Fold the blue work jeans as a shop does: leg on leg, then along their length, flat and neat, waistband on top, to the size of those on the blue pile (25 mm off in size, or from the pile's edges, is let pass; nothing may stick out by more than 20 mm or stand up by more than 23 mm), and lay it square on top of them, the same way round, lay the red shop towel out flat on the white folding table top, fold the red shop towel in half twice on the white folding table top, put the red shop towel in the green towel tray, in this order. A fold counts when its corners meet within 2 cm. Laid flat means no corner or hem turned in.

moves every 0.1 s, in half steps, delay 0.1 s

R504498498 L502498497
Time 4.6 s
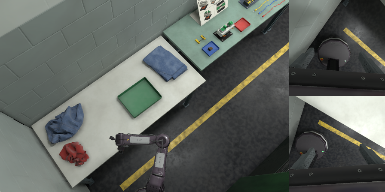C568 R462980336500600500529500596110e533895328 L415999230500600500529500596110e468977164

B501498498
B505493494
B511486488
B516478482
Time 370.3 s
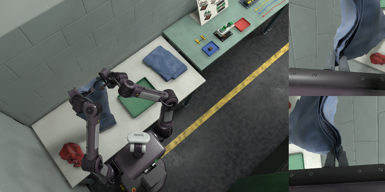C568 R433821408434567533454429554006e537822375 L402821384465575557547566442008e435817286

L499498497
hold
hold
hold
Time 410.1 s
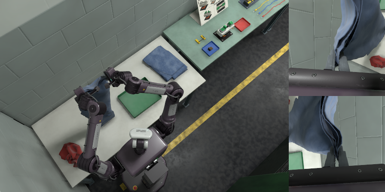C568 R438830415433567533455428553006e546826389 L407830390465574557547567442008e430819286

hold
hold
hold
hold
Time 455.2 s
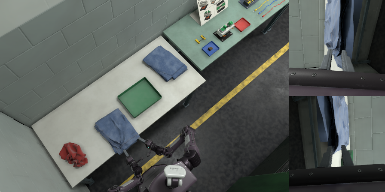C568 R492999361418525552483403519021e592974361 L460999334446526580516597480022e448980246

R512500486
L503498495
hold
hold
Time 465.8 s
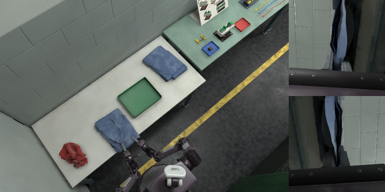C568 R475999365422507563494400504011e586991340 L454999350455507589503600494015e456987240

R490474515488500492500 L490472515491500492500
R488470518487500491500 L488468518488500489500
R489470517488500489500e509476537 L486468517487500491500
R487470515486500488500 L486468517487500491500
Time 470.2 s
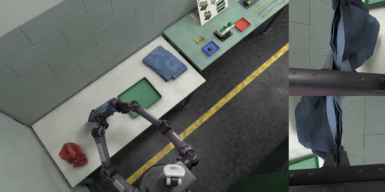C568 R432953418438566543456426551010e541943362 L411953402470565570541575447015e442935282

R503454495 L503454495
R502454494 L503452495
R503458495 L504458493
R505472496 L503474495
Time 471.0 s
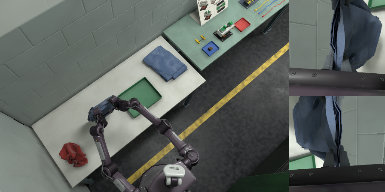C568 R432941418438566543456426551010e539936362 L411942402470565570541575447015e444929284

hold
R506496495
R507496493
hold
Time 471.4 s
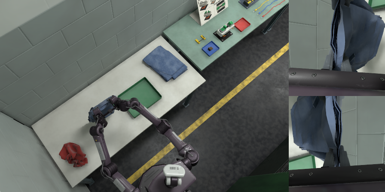C568 R432941418438566543456426551010e539937362 L411942402470565570541575447015e444929284

R505496496
hold
hold
hold
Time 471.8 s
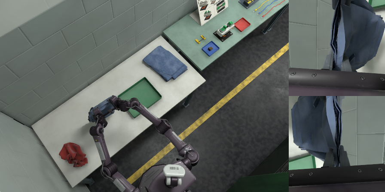C568 R432941417438566543456426551010e539937362 L411942402470565570541575447015e444929284

hold
hold
hold
hold
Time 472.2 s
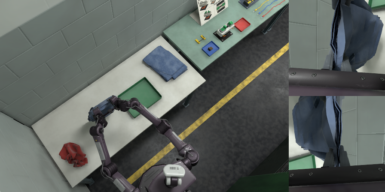C568 R432941417438566543456426551010e539937362 L411942402470565570541575448015e444929284

hold
hold
hold
hold
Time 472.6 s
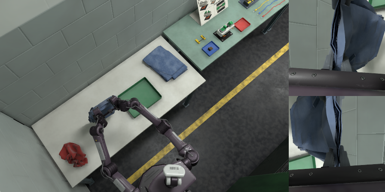C568 R432941417438566543456426551010e539937362 L411942402470565570541575447015e444929284

hold
hold
hold
hold
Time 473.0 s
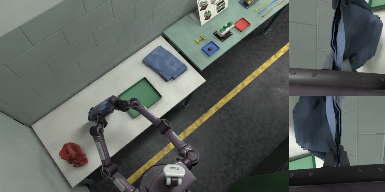C568 R432941417438566543456426551010e539937362 L411942402470565570541575447015e444929284

hold
hold
hold
hold
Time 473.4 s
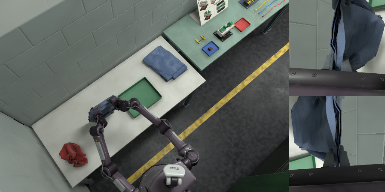C568 R432941417438566543456426551010e539937362 L411942402470565570541575447015e444929284

hold
hold
B501498500
B503493500
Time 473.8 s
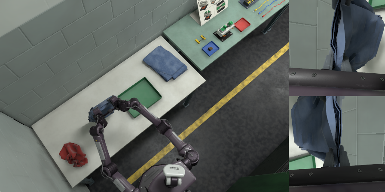C568 R432941417438566543456426551010e539937362 L411942402470565570541575447015e444929284

B506487500
B509481499
B511475499
B513470499
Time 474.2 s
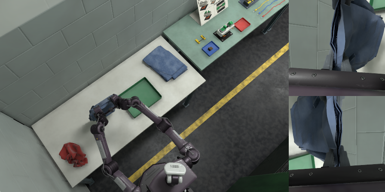C568 R435941424439566544456426551010e543937370 L414942408470565570541575448015e448929293

B515466499
B517461499
B519456499
B521453499
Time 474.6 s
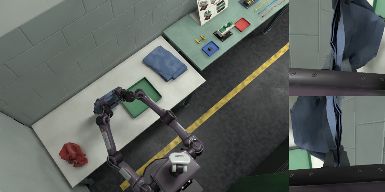C568 R444941440439566544456426551010e552937387 L423942424470565570541575447015e456929309

B522449498
B523445498
B525443499
B527440499
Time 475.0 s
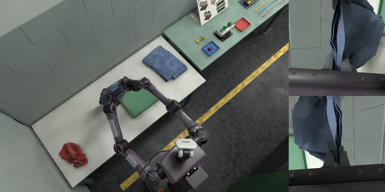C568 R455941460439566544457426551010e561937404 L434942444471565570541575447015e465929327

B527438498
B528436498
B528436498
B529435498
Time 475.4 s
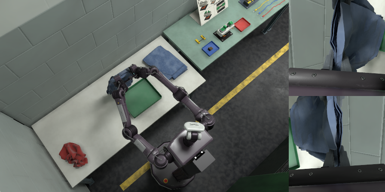C568 R470941487439566544457426551010e576937430 L449942472471565570540575447015e480929354

B529435498
B528435498
B528436498
B527438499
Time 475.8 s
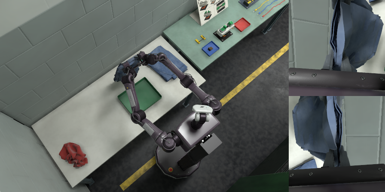C568 R486941517439566544457426552010e591937459 L465942501472565570540575447015e495929383

B527439499
B526442498
B525444498
B523447499
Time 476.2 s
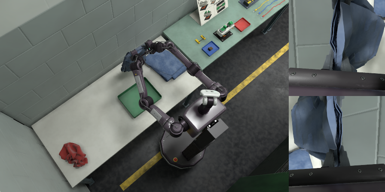C568 R501941543439566545458426552010e606937485 L480942528472565570540575447015e509929410

B521451499
B519455499
B518460499
L501496491 B516464499
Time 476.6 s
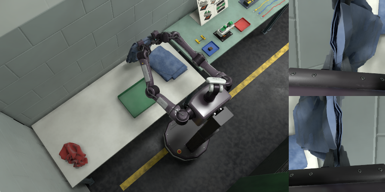C568 R513941566439566545458426552010e618937507 L492942550472565570539575446015e521929431

B514469499
B511474499
B509479499
B507484500
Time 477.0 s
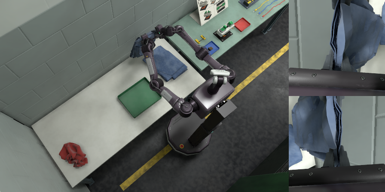C568 R521941580440566545458426552010e626937520 L500942565472565570539575446015e528929445

B505490500
hold
hold
hold
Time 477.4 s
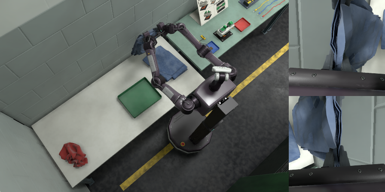C568 R524941585440566545458426552010e629937525 L503942570472565570539575446015e531929450

hold
hold
hold
L504498498
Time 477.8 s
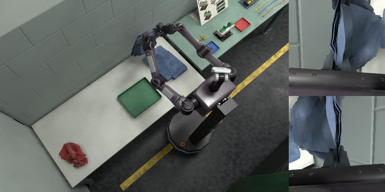C568 R523941584440566545458426552010e628937525 L502942568472565571539575446015e531929450

hold
hold
hold
hold
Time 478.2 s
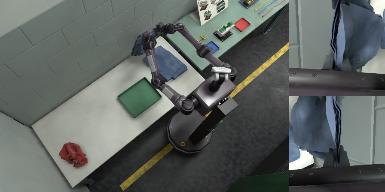C568 R524941584440566545458426552010e628937525 L502942569472565571539575446015e531929450

hold
hold
hold
hold
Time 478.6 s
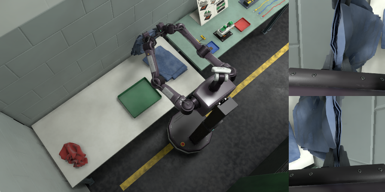C568 R524941584440566545458426552010e628937525 L502942569472565571539575446015e531929450

hold
hold
hold
hold
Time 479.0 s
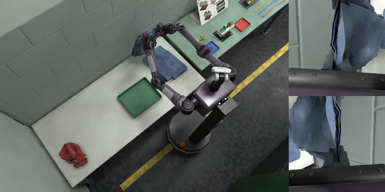C568 R524941584440566545458426552010e628937525 L502942569472565571539575446015e531929450

hold
hold
hold
hold
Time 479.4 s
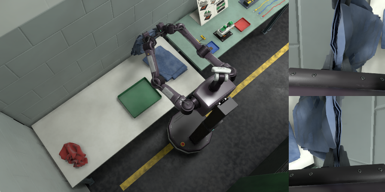C568 R524941584440566545458426552010e628937525 L502942569472565571539575446015e531929450

hold
hold
hold
hold
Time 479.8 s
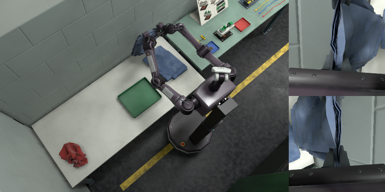C568 R524941584440566545458426552010e628937525 L502942569472565571539575446015e531929450

hold
hold
hold
hold
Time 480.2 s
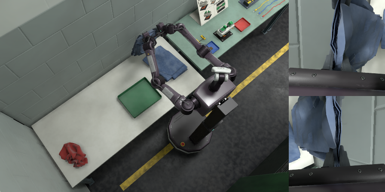C568 R524941584440566545458426552010e628937525 L502942569472565571539575446015e531929450

hold
R505498496
R509498504502498501500 L507498500502498501500
R511500512 L512500508503496502500
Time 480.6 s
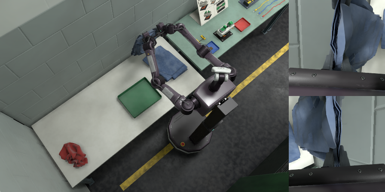C568 R524941584440566545458426552010e629937525 L502942569472565571539575447015e531929450

R512502518502498504500 L514502512
R514500519502496504500 L514500512502498504500
R515502517503496502500 L513500513502496504500
R513504516503498502500 L513500513503496502500
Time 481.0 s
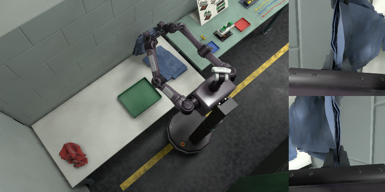C568 R525942589437564545458424549010e631938527 L504944573469563571539576449015e533930452

R512504515503498502500 L512500511503496502500
R509504511502496501500 L510500510503496502500
R509504511501496503500 L510500510503496502500
R510504514502496504500 L512500511503496502500
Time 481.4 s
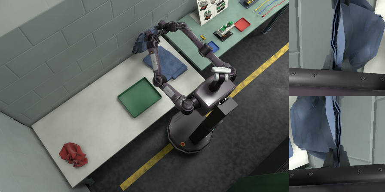C568 R527944593435562544458422547010e633938528 L506945576466562571539578451015e535930454

R510504514503496502500 L512500511503496502500
R510500514503498502500 L512500511503496502500
R512498515503498502500 L512500511503498502500
R512500515503496502500 L512500511503498502500
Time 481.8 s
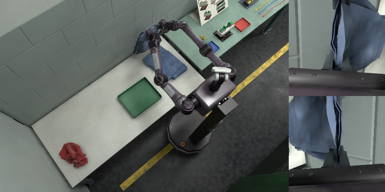C568 R528945597433560544458421545010e635939529 L508946580464560571540579453015e537930456

R510500514503496502500 L512500511505496503500
R510504514503496502500 L510500510505496503500
R509506511503496502500 L510504507503496502500
R509506508503498502500 L511504505503496502500
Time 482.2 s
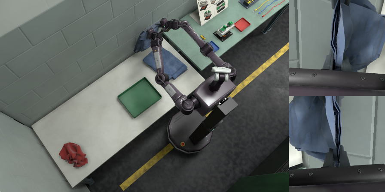C568 R530946601431558543458419542010e636938530 L510947584461558572539581456015e539930458

R508510503 L508508503
R504514498502500501500 L503512499
R501516496 L501516496
R501518496 L502518494
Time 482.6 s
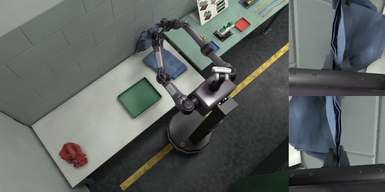C568 R530950603430556543459418540010e638940530 L511951586459557571539582457015e541931459

R502518494 L502518494503500502500
R503518495502498501500 L502518494
R503518495 L503518495
R503518495502500501500 L503516495
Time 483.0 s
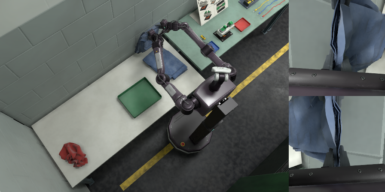C568 R530954604429556543459418540010e639943530 L511955586459556572538582458015e541934458

R502518497 L502518494
R501520496502500501500 L502518494
R502520494 L502516494
R502518494 L499514494
